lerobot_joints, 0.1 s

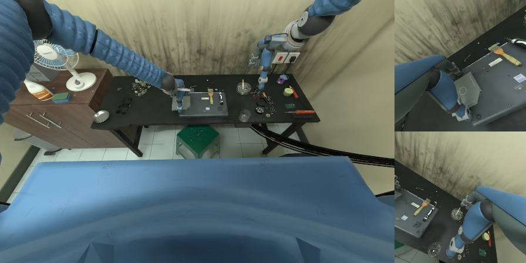R joints 144 7 -3 113 -10 7 2, 700 -330 1050, 0 0 -100, 100 0 0, 154, tips 26 -17 196, 37 167 199, 7 168 200, -22 168 194. L joints 100 15 40 92 44 42 -67, 752 103 804, 2 0 -100, -100 0 -2, 140, tips 26 8 198, 42 -158 200, 12 -159 200, -18 -64 106. Torso joints 339. Camera 91 -3 1487, 51 -1 -86, -2 -100 0
{"right_j1.pos": 144.1, "right_j2.pos": 7.4, "right_j3.pos": -3.5, "right_j4.pos": 113.3, "right_j5.pos": -10.2, "right_j6.pos": 6.8, "right_j7.pos": 2.1, "right_grip.pos": 100, "right_thumb_x.pos": 26.3, "right_thumb_y.pos": -17.3, "right_thumb_z.pos": 196.4, "right_index_x.pos": 37.1, "right_index_y.pos": 167.0, "right_index_z.pos": 198.5, "right_middle_x.pos": 7.0, "right_middle_y.pos": 167.8, "right_middle_z.pos": 199.6, "right_ring_x.pos": -22.1, "right_ring_y.pos": 168.4, "right_ring_z.pos": 193.7, "left_j1.pos": 100.2, "left_j2.pos": 14.7, "left_j3.pos": 39.6, "left_j4.pos": 92.3, "left_j5.pos": 43.9, "left_j6.pos": 42.3, "left_j7.pos": -67.5, "left_grip.pos": 91, "left_thumb_x.pos": 26.5, "left_thumb_y.pos": 7.8, "left_thumb_z.pos": 198.2, "left_index_x.pos": 41.7, "left_index_y.pos": -157.5, "left_index_z.pos": 199.7, "left_middle_x.pos": 11.7, "left_middle_y.pos": -158.7, "left_middle_z.pos": 199.5, "left_ring_x.pos": -18.3, "left_ring_y.pos": -64.3, "left_ring_z.pos": 106.1, "t1.pos": 338.8}

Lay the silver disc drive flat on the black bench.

{"right_j1.pos": 144.1, "right_j2.pos": 7.4, "right_j3.pos": -3.5, "right_j4.pos": 113.3, "right_j5.pos": -10.2, "right_j6.pos": 6.8, "right_j7.pos": 2.1, "right_grip.pos": 100, "right_thumb_x.pos": 26.3, "right_thumb_y.pos": -17.3, "right_thumb_z.pos": 196.4, "right_index_x.pos": 37.1, "right_index_y.pos": 167.0, "right_index_z.pos": 198.5, "right_middle_x.pos": 7.0, "right_middle_y.pos": 167.8, "right_middle_z.pos": 199.6, "right_ring_x.pos": -22.1, "right_ring_y.pos": 168.4, "right_ring_z.pos": 193.7, "left_j1.pos": 100.4, "left_j2.pos": 14.7, "left_j3.pos": 39.5, "left_j4.pos": 92.4, "left_j5.pos": 44.0, "left_j6.pos": 42.4, "left_j7.pos": -67.4, "left_grip.pos": 91, "left_thumb_x.pos": 26.7, "left_thumb_y.pos": 8.6, "left_thumb_z.pos": 198.1, "left_index_x.pos": 41.8, "left_index_y.pos": -157.6, "left_index_z.pos": 199.7, "left_middle_x.pos": 11.6, "left_middle_y.pos": -158.4, "left_middle_z.pos": 199.5, "left_ring_x.pos": -18.4, "left_ring_y.pos": -64.2, "left_ring_z.pos": 106.2, "t1.pos": 338.8}
